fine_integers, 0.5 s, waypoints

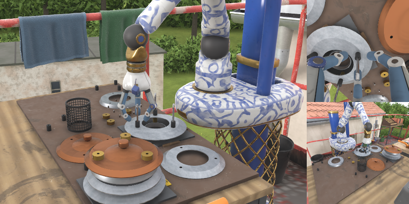R 451 113 890, 0 1 -100, 51 -86 -1, 45, tips 0 -31 147, 26 15 147, -26 15 147. Base. Camera 955 1092 1361, -46 -81 -36, -87 50 0
45125,11333,89014,-30261,-8220,28,4482,0,-3144,14654,2576,1493,14658,-2608,1487,14669,0,0,0

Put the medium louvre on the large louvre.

44787,13889,95298,-30278,-8356,63,6909,0,-4279,14652,3688,2150,14665,-3702,2171,14666,-4,-9,-1
